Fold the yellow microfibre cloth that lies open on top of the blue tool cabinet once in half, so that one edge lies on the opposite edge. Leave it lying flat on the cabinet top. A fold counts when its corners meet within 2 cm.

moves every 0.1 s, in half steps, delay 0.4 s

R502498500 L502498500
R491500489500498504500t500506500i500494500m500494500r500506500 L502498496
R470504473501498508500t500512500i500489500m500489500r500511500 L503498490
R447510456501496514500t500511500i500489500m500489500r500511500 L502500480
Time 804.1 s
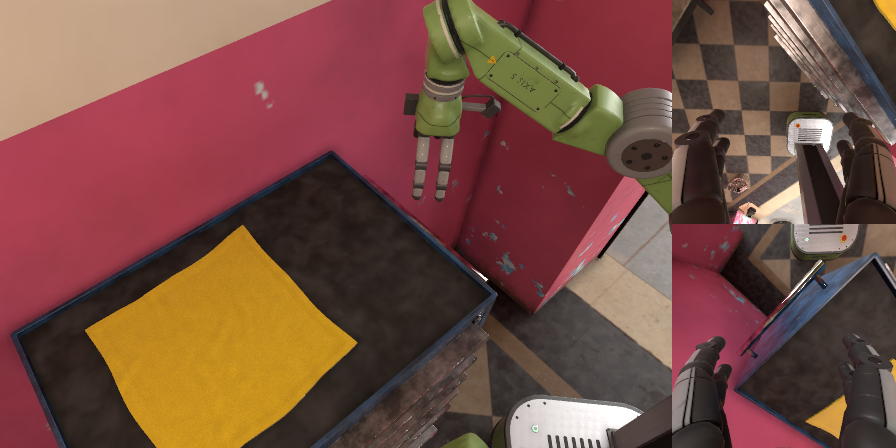C552 R540655400500600500490500401126t518426647i518574647m482574647r482426647e609620378 L522655259500600500510500599126t518574647i518426647m482426647r482574647e595619262

R428512442501494518500t500509499i500490499m500490499r500511499e459540481 L500500470e495500494
R419516435500494520500t500506500i500489500m500489500r500511500e475520488 L499498460e489502483
R417516433502494522500t500505500i500489500m500489500r500511500 L498498454
R417516433502494524500t500506500i500495500m500495500r500505500 L498498450
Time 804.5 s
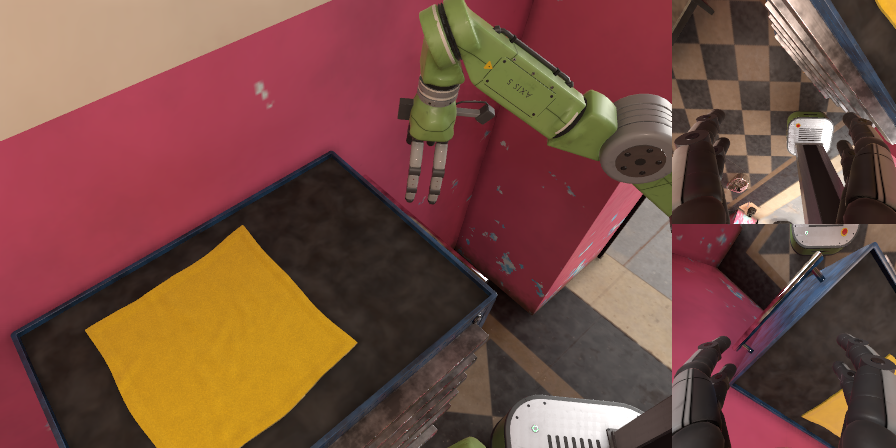C552 R535656396497600500491500400114t518435647i518565647m482565647r482435647e607622377 L522655258500600500510500599126t518574647i518426647m482426647r482574647e594619262

R419520433500494524500t500507500i500496500m500496500r500504500 L498498450
R419524435498492524500t500508500i500496500m500496500r500504500 L500498450
R419526435500492524500t500500501i500492500m500492500r500508500 L498498450
R419528435500494524500t500510500i500476498m500476498r500524498 L498498450
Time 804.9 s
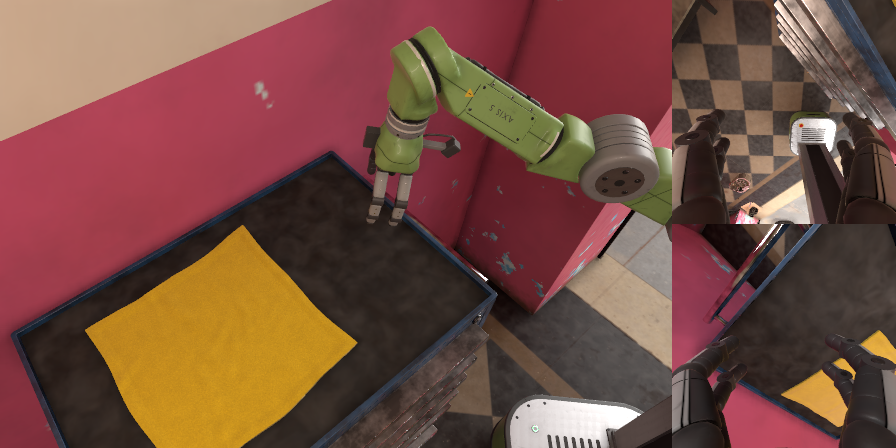C552 R517659383484599501496500400094t518443647i518553647m482553647r482447647e599627373 L521655249500600500510500599126t518574647i518426647m482426647r482574647e593619259

R421532435498494524500t500501500i500499500m500499500r500501500 L498498452
R423536437498492524500t500508500i500494500m500494500r500506500 L500498450
R423540439498492524500t500498499i500512500m500512500r500488500 L500498450
R430540446498494522500 L500498454
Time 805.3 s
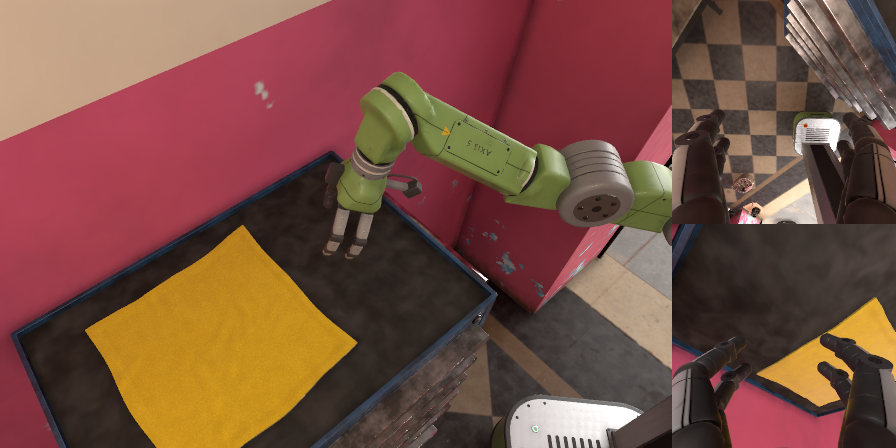C552 R499665370469595500501500400082t518449647i518547647m482547647r482454647e591633367 L520655238500600500510500599126t518574647i518426647m482426647r482574647e591619254

R441540455499496518500 L499498462
R457534466499498512500t500498500i500503500m500503500 L500498472
R470528475r500499500 L501498482
R483516489 L503498492
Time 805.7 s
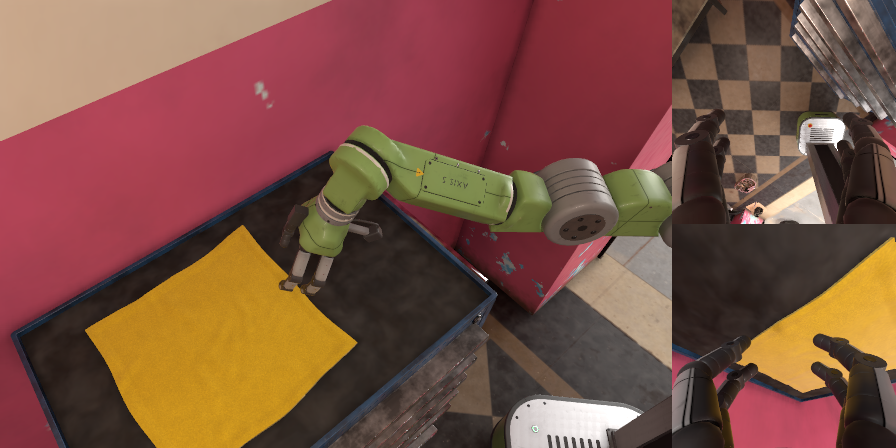C552 R481673357456590498506500400072t518455647i518543647m482543647r482457647e585636361 L519655227500600500510500599126t518574647i518426647m482426647r482574647e589618248

R496506498e492490499 Le492512497
hold
hold
hold
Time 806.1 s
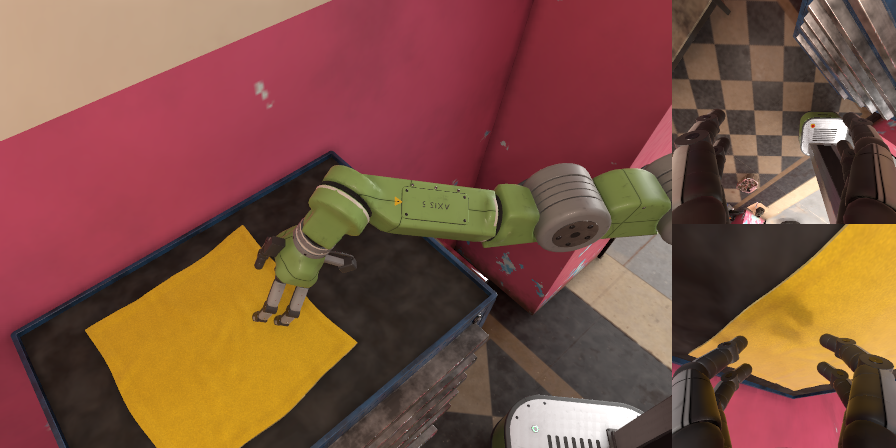C552 R472680350451587497507500400080t518452646i518548646m482548646r482452646e580635357 L518655221500600500510500599126t518574647i518426647m482426647r482574647e588618245

hold
R504498502 L504498502
R506498504 L506496504
R506496504
hold
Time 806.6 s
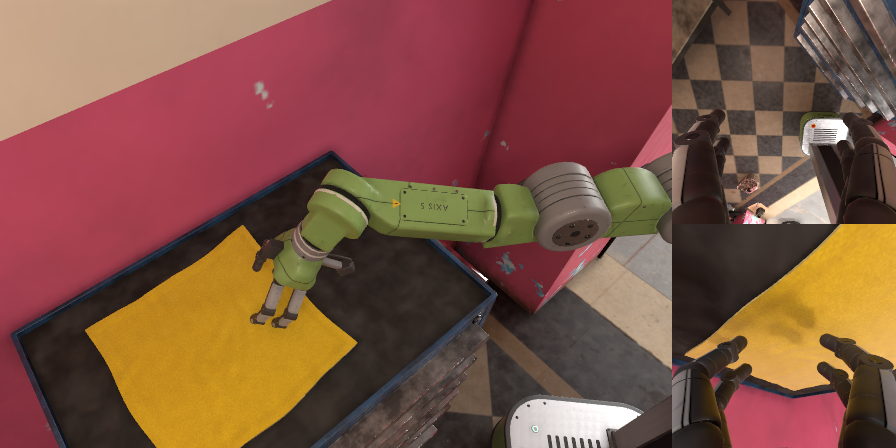C552 R472681350450587497507500400080t518452646i518548646m482548646r482452646e580634357 L518655221500600500510500599126t518574647i518426647m482426647r482574647e587619244

hold
hold
R504514500
R504526502
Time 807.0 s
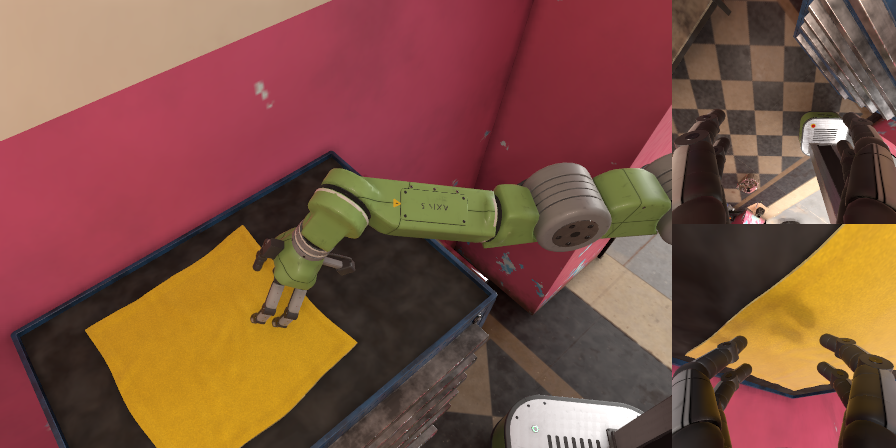C552 R472680350450587497507500400080t518452646i518548646m482548646r482452646e580634357 L518655222500600500510500599126t518574647i518426647m482426647r482574647e588619245

R504526502
R504516502
R506508502
R506502502
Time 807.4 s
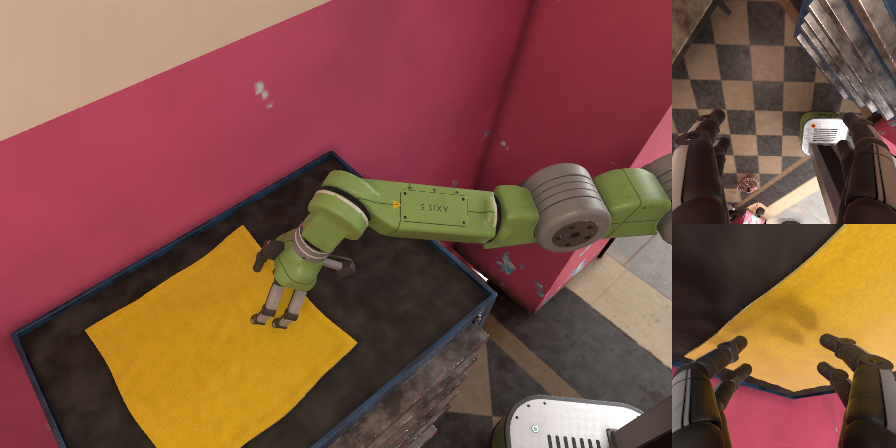C552 R472682350450587497507500400080t518452646i518548646m482548646r482452646e580635357 L518655222500600500510500599126t518574647i518426647m482426647r482574647e587619245

hold
R504502502
hold
Rt500501500
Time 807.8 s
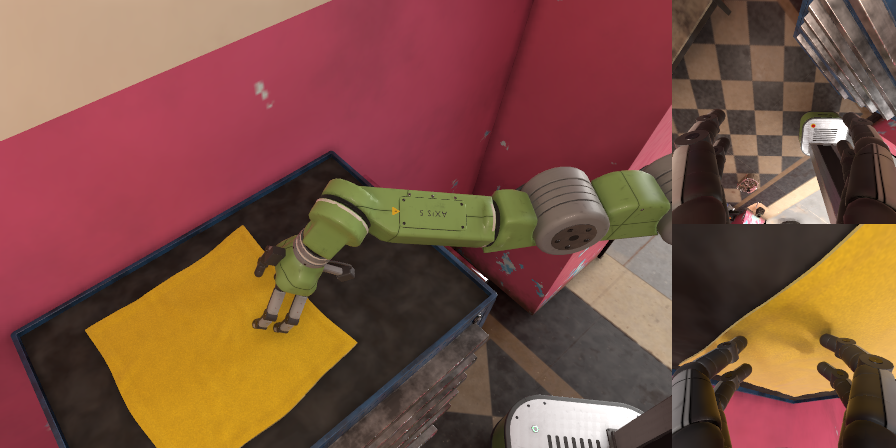C552 R472685350450587497507500400080t518452646i518548646m482548646r482452646e581637357 L518655222500600500510500599126t518574647i518426647m482426647r482574647e587619245

R504502502
R504504502
R506506502
R511506507
R521506514
R534508523
R548506532
R559506539
R567506544t501499501i500498501
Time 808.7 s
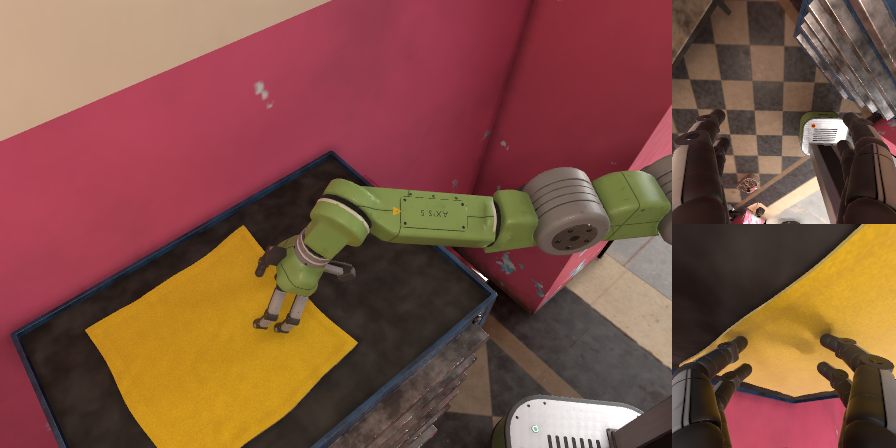C552 R472686350450587497507500400080t518452646i518548646m482548646r482452646e581637358 L518655222500600500510500599126t518574647i518426647m482426647r482574647e587619245

R568506546
R568506546
R568508548
R570508546i500498500
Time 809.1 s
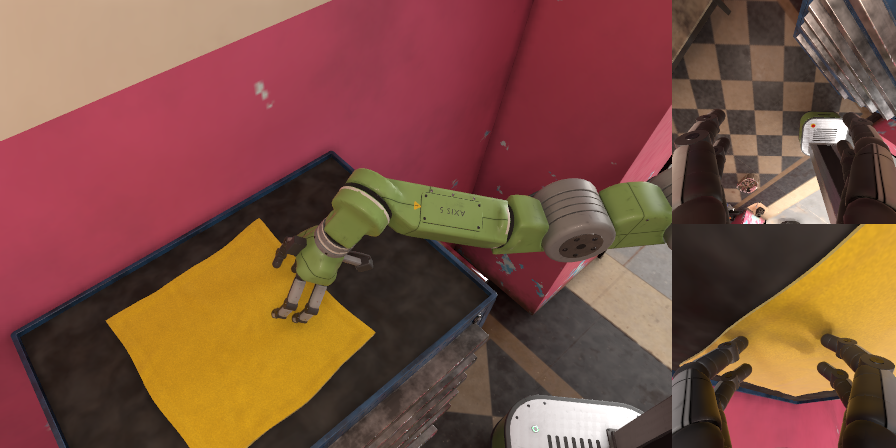C552 R481686356450586496507500400080t518453646i518549646m482548647r482452646e589647360 L518655222500600500510500599126t518574647i518426647m482426647r482574647e587619245

R570508546
R568508546t500499499i500497500
R561508543
R551508536
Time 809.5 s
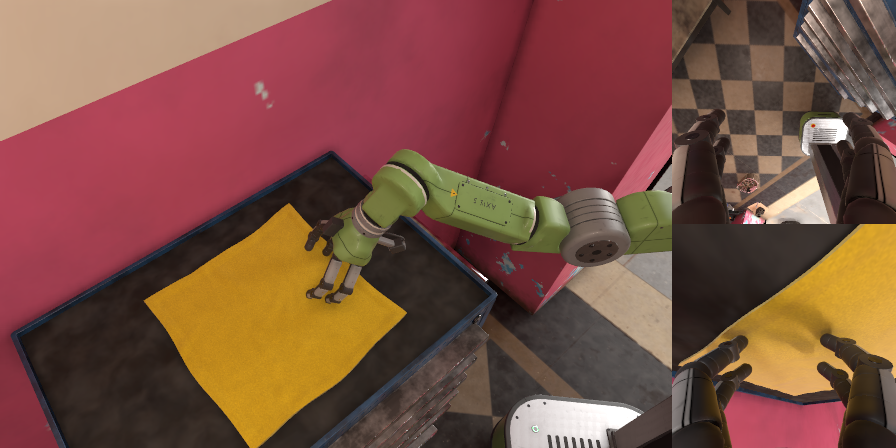C552 R495685365449586497507500400080t519452647i518549647m482548647r482452646e600656365 L519655222500600500510500599126t518574647i518426647m482426647r482574647e587619245

R540508527
R528508520 L502498502
R517506511
Re498518502
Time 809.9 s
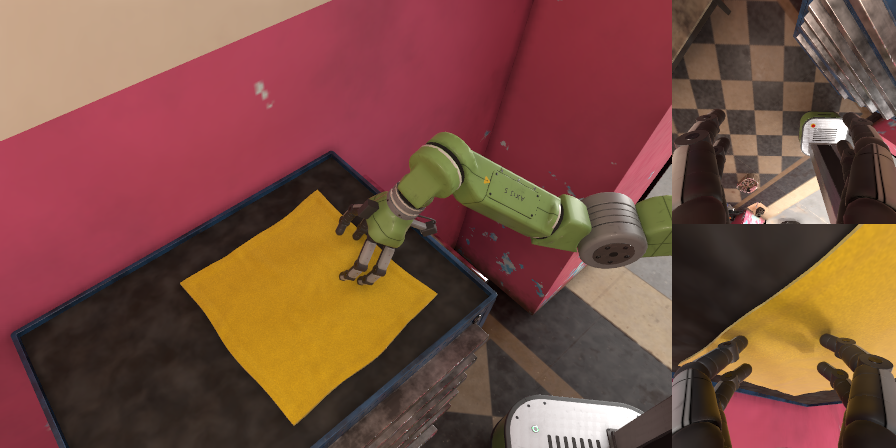C552 R508685373449586497507500400080t519452647i518548647m482548647r482452646e611662368 L519655222500600500510500599126t518574647i518426647m482426647r482574647e587619245

hold
Ri500499500
R502504504
R499488512500502500500t500501500
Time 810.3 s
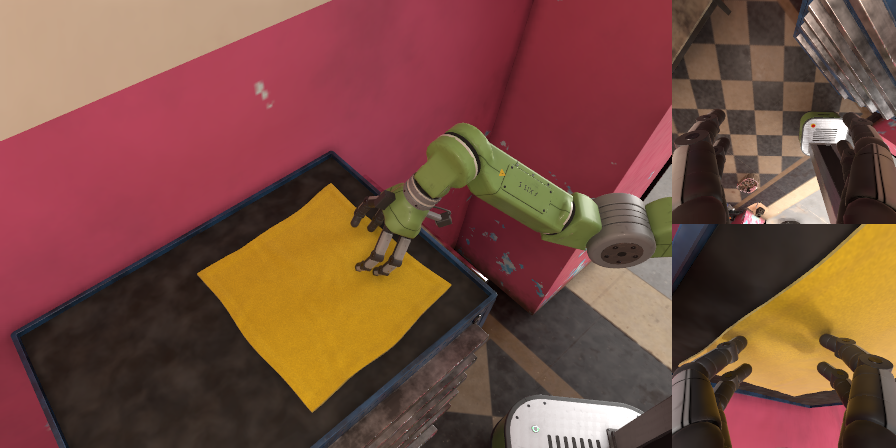C552 R514685377450586496507500400080t519452646i518548647m482548647r482452646e615664369 L519655222500600500510500599126t518574647i518426647m482426647r482574647e587619245

R494470522500506500500t500503500i500496500m500497500r500503500
R487462533500518498500t500508500i500491500m500491500r500509500
R483466541500530498500t500511500i500488500m500488500r500513500
R480474545500536496500t500511500i500488500m500488500r500512500
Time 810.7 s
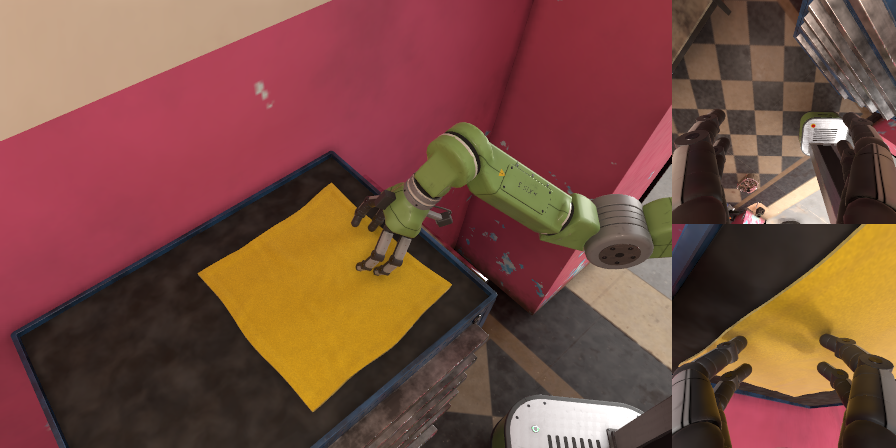C552 R514686377450587496507500400080t519452646i518548646m482548647r482452646e614665369 L518655222500600500510500599126t518574647i518426647m482426647r482574647e587619245

R478478546500536496500t500511500i500488500m500488500r500512500
R478482548500536498500t500511500i500488500m500488500r500512500
R480486551500536498500t500511500i500489500m500489500r500511500
R480490551500536498500t500506499i500491498m500491498r500509498
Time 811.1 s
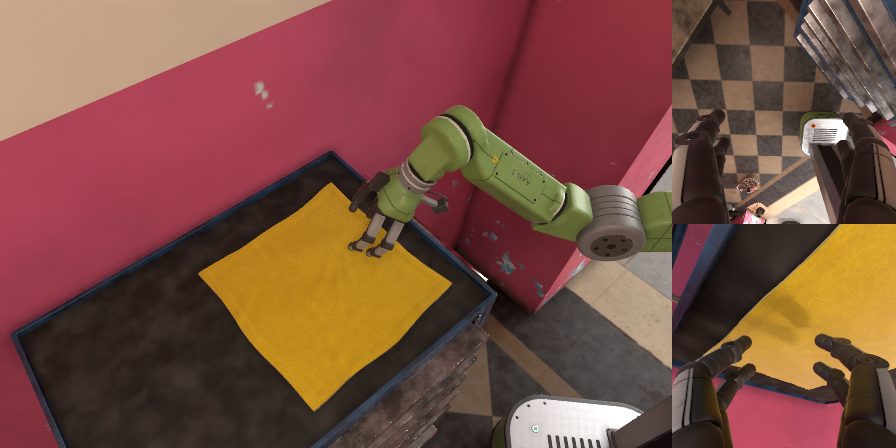C552 R511679384451587502494499400066t519459646i518541646m482541647r482459646e610661371 L518655222500600500510500599126t518574647i518426647m482426647r482574647e587619245

R480492551500536498500t500517494i500475491m500475491r500525491
R480494553498536498500t500502500i500499500m500498500r500501500
R480494553498536498500t500508499i500490498m500489498r500510498
R480496551498536498500t500494504i500511505m500511505r500489505
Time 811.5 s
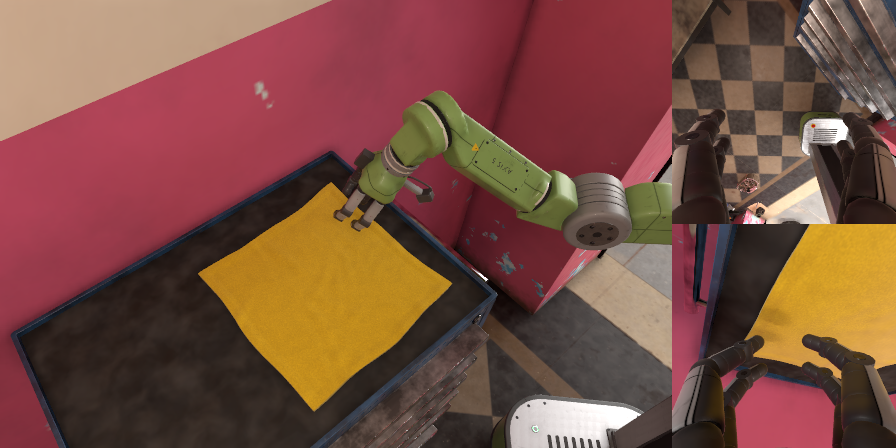C552 R507676394456588514468500405038t519473646i518527647m482527647r482473646e603655373 L518655222500600500510500599126t518574647i518426647m482426647r482574647e587619245

R480500549498534498500t500496502
R482502545500530498500
R487506537500526500500
R490512529m500501500
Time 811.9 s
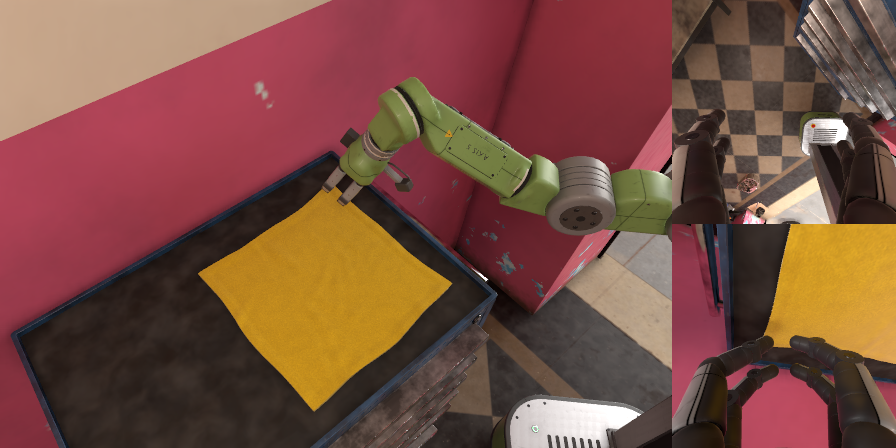C552 R502675405463590524444500417018t519481645i518515644m482515644r482484644e595649376 L518655222500600500510500599126t518574647i518426647m482426647r482574647e587619245

R492516523500504500500
R497510514
R502502506
hold
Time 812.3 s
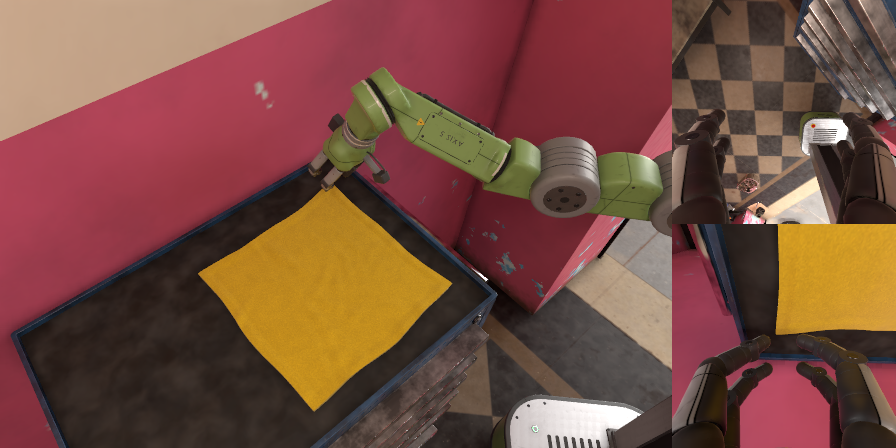C552 R498676415471591531427500432029t519477647i518522647m482523647r482478647e588642379 L518655222500600500510500599126t518574647i518426647m482426647r482574647e587619245

hold
hold
hold
R500516498
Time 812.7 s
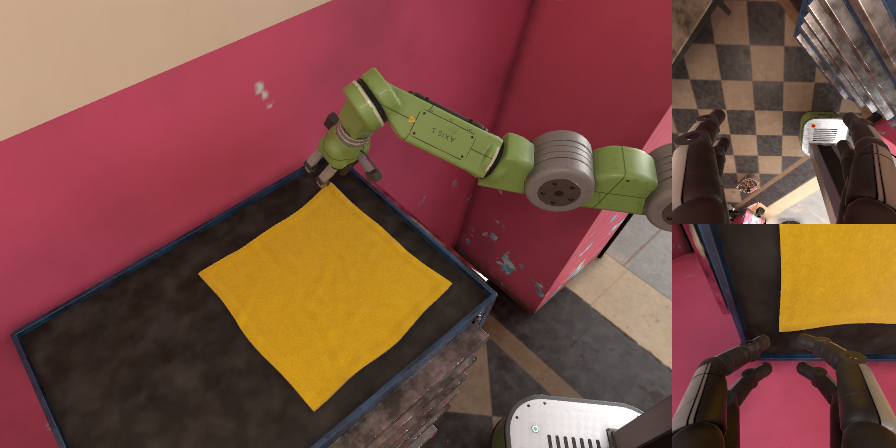C552 R496678418472591531426500433029t519477647i518522647m482523647r482477647e587641380 L518655222500600500510500599126t518574647i518426647m482426647r482574647e588619245

R496532496
R497536494
R498528496
R502520498
R504512500
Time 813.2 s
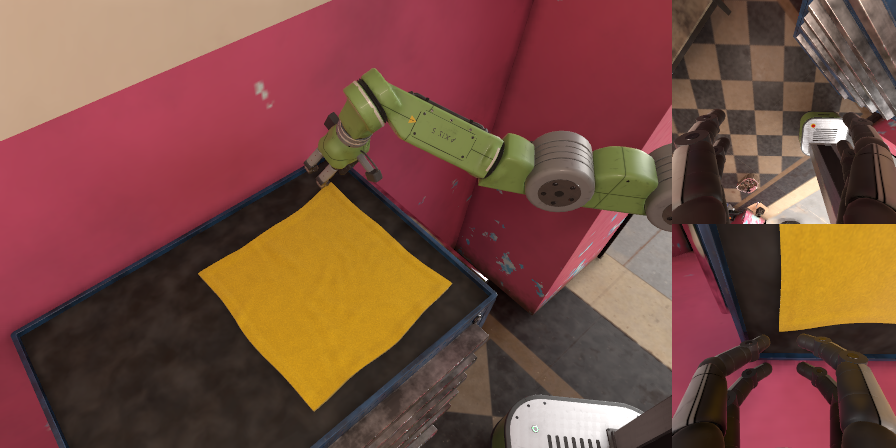C552 R496679418472591532426500433029t519477647i518522647m482523647r482477647e587641380 L518655222500600500510500599126t518574647i518426647m482426647r482574647e587619245

R504510500i500501500
Rt500503500i500497500m500496500r500503500
R502508498t500505500i500495500m500494500r500506500
R500508498t500505500
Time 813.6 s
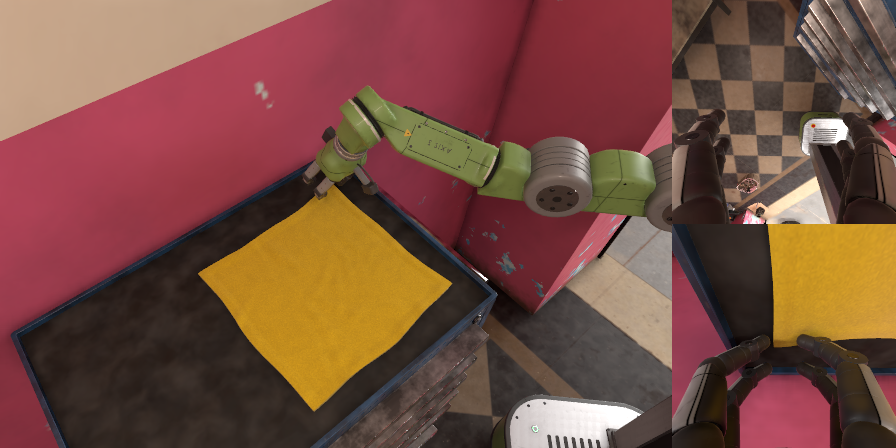C552 R495686417472591532426500433029t519477647i518522647m482523647r482477647e587643380 L518655222500600500510500599126t518574647i518426647m482426647r482574647e587619245

R500508496t500505500m500494500r500506500
R500508496t500505500i500496501m500494500r500506500
R500508496t500505500m500494500r500506500
R500508496t500505500i500497501m500494500r500506500
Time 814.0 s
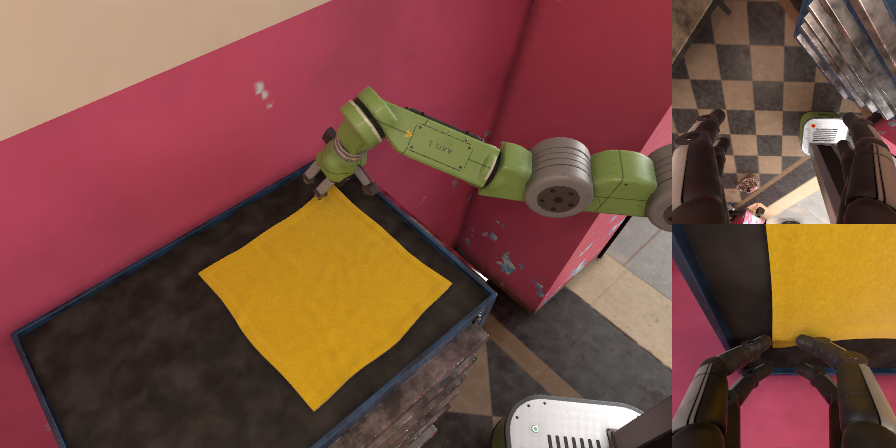C552 R495686417471591531426500433025t519480647i518520646m482520647r482480647e587644380 L519655222500600500510500599126t518574647i518426647m482426647r482574647e587619245

R500508496t500505500i500496501m500494500r500506500
R500508496t500505500i500496501m500494500r500506500
R500508498t500506500i500496501m500494500r500506500
R500508498t500506499i500495500m500494499r500506499
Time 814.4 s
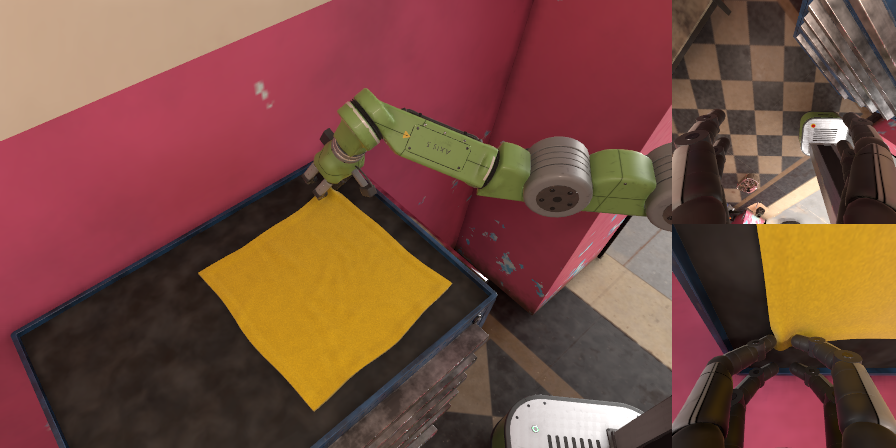C552 R494686416471591531426500433014t518485647i518515646m482513647r482487647e586643379 L519655222500600500510500599126t518574647i518426647m482426647r482574647e587619245

Rt500502499i500494500m500493499r500507499
Ri500495500
Rt500508497i500492497m500490495r500510495
Rt500520491i500478488m500475485r500525485
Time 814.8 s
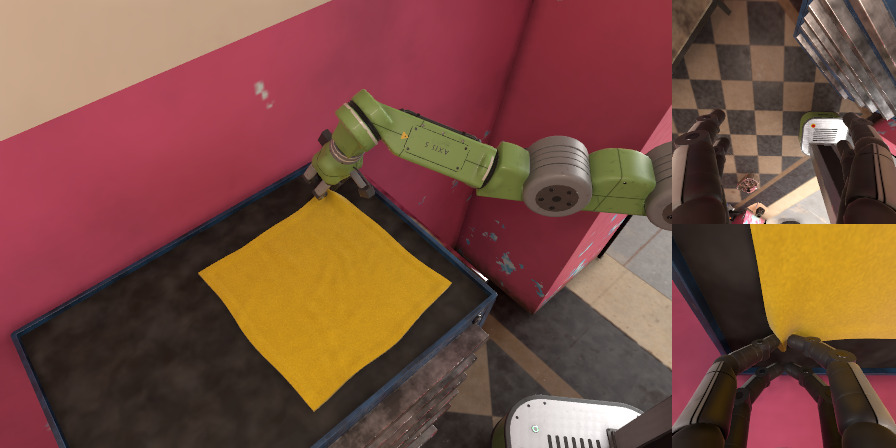C552 R493686416471591531426500433006t518489648i518511647m482507647r482493647e585642379 L519655222500600500510500599126t518574647i518426647m482426647r482574647e587619245

Rt500529483i500466476m500463472r500537472
Rt500530481i500462473m500460469r500540469
R508498497
R513480491m500461470r500539470
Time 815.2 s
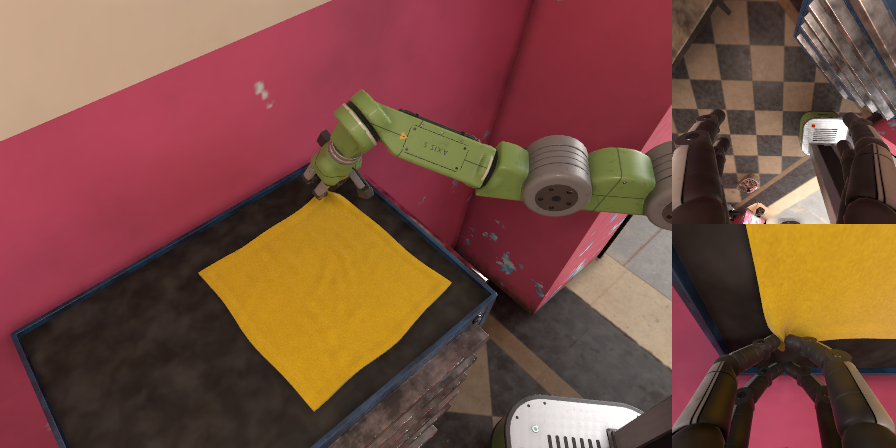C552 R493686415471591531426500433003t518489647i518508647m482506648r482494648e585642379 L519655222500600500510500599126t518574647i518426647m482426647r482574647e587619245

R520458482502502502500i500463474
R530436472504502504500t500527484i500466477m500464474r500536474
R543432459506500504500t500529482i500463474m500461471r500539471
R552432448509500507500m500461470
